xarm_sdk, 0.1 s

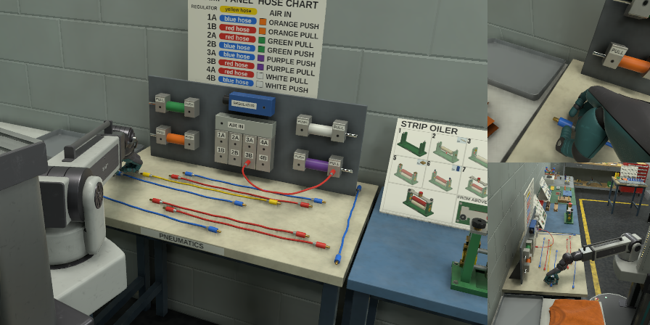R 604 369 7, -9 41 -91, 99 9 -6, 6, tips 18 30 104, 18 65 105, 6 36 86, -9 31 78, -18 32 70. Base. Camera -561 -793 719, 80 46 -38, 51 -86 4
arm.set_servo_cartesian([604.3, 369.4, 7.2, -176.5, -24.3, 93.8])
arm.set_gripper_position(52)
arm.move_thumb(17.7, 30.0, 104.2)
arm.move_index(18.0, 65.4, 105.3)
arm.move_middle(6.3, 35.9, 86.3)
arm.move_ring(-8.5, 31.4, 78.5)
arm.move_little(-17.9, 32.3, 70.2)
base.move(0.0, 0.0, 0.0)

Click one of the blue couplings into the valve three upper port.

arm.set_servo_cartesian([604.5, 369.8, -5.0, -176.5, -24.2, 93.8])
arm.move_index(17.9, 65.2, 105.3)
arm.move_middle(6.2, 36.1, 86.6)
arm.move_ring(-8.5, 31.2, 77.9)
arm.move_little(-17.6, 32.6, 70.9)
